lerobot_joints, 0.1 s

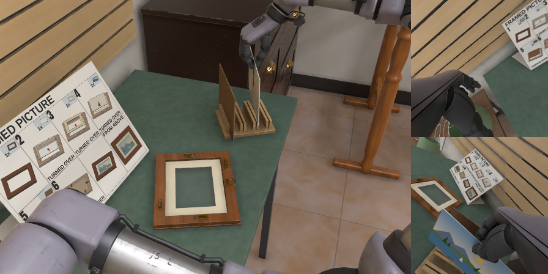R joints 5 42 87 63 -62 -37, 483 -477 1058, 0 -1 -100, 86 50 0, 0, tips 15 40 124, 21 53 124, 5 52 126, -11 51 121, -28 49 110. L joints 22 23 85 23 -70 -2, 593 425 1120, 0 0 -100, -100 0 0, 96, tips 15 12 123, 26 -105 124, 5 -106 125, -16 -106 122, -40 -102 103. Torso joints 713. Camera 247 604 1667, 26 -74 -62, -94 -33 -1
{"right_j1.pos": 5.0, "right_j2.pos": 42.0, "right_j3.pos": 87.2, "right_j4.pos": 62.8, "right_j5.pos": -62.0, "right_j6.pos": -37.0, "right_grip.pos": 0, "right_thumb_x.pos": 15.1, "right_thumb_y.pos": 39.8, "right_thumb_z.pos": 124.0, "right_index_x.pos": 21.0, "right_index_y.pos": 53.5, "right_index_z.pos": 124.4, "right_middle_x.pos": 5.0, "right_middle_y.pos": 51.6, "right_middle_z.pos": 125.6, "right_ring_x.pos": -11.1, "right_ring_y.pos": 50.5, "right_ring_z.pos": 121.1, "right_little_x.pos": -28.5, "right_little_y.pos": 49.0, "right_little_z.pos": 109.6, "left_j1.pos": 22.0, "left_j2.pos": 22.5, "left_j3.pos": 84.8, "left_j4.pos": 23.2, "left_j5.pos": -70.2, "left_j6.pos": -2.1, "left_grip.pos": 100, "left_thumb_x.pos": 15.0, "left_thumb_y.pos": 11.9, "left_thumb_z.pos": 123.1, "left_index_x.pos": 25.9, "left_index_y.pos": -105.4, "left_index_z.pos": 124.4, "left_middle_x.pos": 5.0, "left_middle_y.pos": -106.2, "left_middle_z.pos": 125.3, "left_ring_x.pos": -16.1, "left_ring_y.pos": -106.3, "left_ring_z.pos": 121.7, "left_little_x.pos": -39.7, "left_little_y.pos": -102.0, "left_little_z.pos": 103.2, "t1.pos": 712.6}

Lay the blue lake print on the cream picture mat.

{"right_j1.pos": 3.9, "right_j2.pos": 45.7, "right_j3.pos": 92.3, "right_j4.pos": 64.5, "right_j5.pos": -63.3, "right_j6.pos": -32.2, "right_grip.pos": 0, "right_thumb_x.pos": 16.0, "right_thumb_y.pos": 49.8, "right_thumb_z.pos": 120.5, "right_index_x.pos": 20.9, "right_index_y.pos": 49.6, "right_index_z.pos": 123.0, "right_middle_x.pos": 5.0, "right_middle_y.pos": 48.4, "right_middle_z.pos": 124.3, "right_ring_x.pos": -11.2, "right_ring_y.pos": 49.9, "right_ring_z.pos": 120.8, "right_little_x.pos": -28.2, "right_little_y.pos": 48.7, "right_little_z.pos": 109.5, "left_j1.pos": 22.0, "left_j2.pos": 22.5, "left_j3.pos": 84.8, "left_j4.pos": 23.2, "left_j5.pos": -70.2, "left_j6.pos": -2.1, "left_grip.pos": 100, "left_thumb_x.pos": 15.0, "left_thumb_y.pos": 11.9, "left_thumb_z.pos": 123.1, "left_index_x.pos": 25.9, "left_index_y.pos": -105.4, "left_index_z.pos": 124.4, "left_middle_x.pos": 5.0, "left_middle_y.pos": -106.2, "left_middle_z.pos": 125.3, "left_ring_x.pos": -16.1, "left_ring_y.pos": -106.3, "left_ring_z.pos": 121.7, "left_little_x.pos": -39.7, "left_little_y.pos": -102.0, "left_little_z.pos": 103.2, "t1.pos": 712.6}
